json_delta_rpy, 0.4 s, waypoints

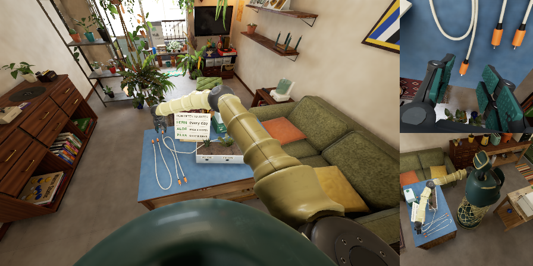R 919 139 76, 23 8 -97, 3 100 9, 46. Base. Head -11 48. Camera 128 -16 851, 66 -13 -74, -20 -98 0

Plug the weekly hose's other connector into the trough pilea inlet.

{"arm": {"position": {"x": 6.4, "y": 1.2, "z": -17.5}, "rotation": {"roll": -2.3, "pitch": 4.3, "yaw": -0.1}, "grip": 0.27}, "head": {"pan": -0.1, "tilt": 0.0}}
